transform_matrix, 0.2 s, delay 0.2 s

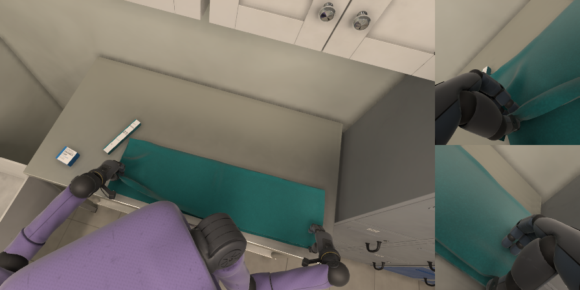R -114 -601 22, 4 -4 -100, 72 -69 6, 48, tips 17 8 106, 26 71 106, 7 71 106. L 452 -64 49, 4 -3 -100, -69 72 -5, 0, tips 16 -30 106, 26 -45 108, 7 -45 108. Camera 20 -188 1034, 34 -26 -91, -48 -87 7
right matrix: 0.693 0.720 0.036 -0.114 0.721 -0.692 -0.043 -0.601 -0.006 0.056 -0.998 0.022; gripper: 0.048; thumb: 0.017 0.008 0.106; index: 0.026 0.071 0.106; middle: 0.007 0.071 0.106
left matrix: -0.722 -0.690 0.042 0.452 -0.691 0.722 -0.028 -0.064 -0.011 -0.049 -0.999 0.049; gripper: 0.000; thumb: 0.016 -0.030 0.106; index: 0.026 -0.045 0.108; middle: 0.007 -0.045 0.108

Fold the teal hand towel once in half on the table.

right matrix: 0.693 0.720 0.037 -0.110 0.721 -0.692 -0.043 -0.605 -0.006 0.056 -0.998 0.022; gripper: 0.035; thumb: 0.017 0.012 0.106; index: 0.026 0.063 0.106; middle: 0.007 0.063 0.106
left matrix: -0.722 -0.690 0.042 0.452 -0.692 0.722 -0.028 -0.064 -0.011 -0.049 -0.999 0.049; gripper: 0.001; thumb: 0.021 -0.065 0.088; index: 0.026 -0.022 0.093; middle: 0.007 -0.031 0.100
